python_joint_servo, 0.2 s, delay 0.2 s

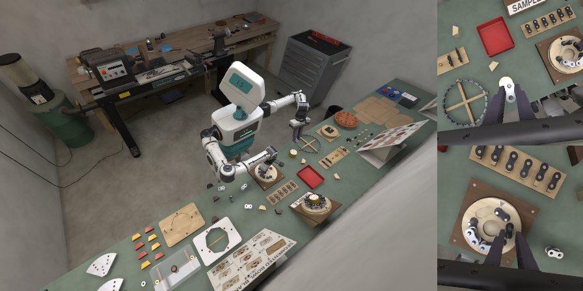R joints 97 13 -93 104 96 -87 74, 374 7 932, 0 0 -100, 28 -96 0, 24. L joints 106 88 -74 135 105 -99 34, 330 327 1054, 26 -8 -96, -26 -97 1, 23. Torso joints 344. Base. Camera 757 -598 2095, -52 32 -79, 54 84 -1
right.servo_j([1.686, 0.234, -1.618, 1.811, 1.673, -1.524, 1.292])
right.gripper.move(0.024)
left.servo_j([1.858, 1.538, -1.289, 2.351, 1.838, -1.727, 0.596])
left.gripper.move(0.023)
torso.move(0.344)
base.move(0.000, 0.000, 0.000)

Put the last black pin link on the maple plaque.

right.servo_j([1.740, 0.371, -1.584, 1.901, 1.731, -1.564, 1.347])
left.servo_j([1.855, 1.542, -1.292, 2.355, 1.834, -1.722, 0.595])
left.gripper.move(0.018)
torso.move(0.346)
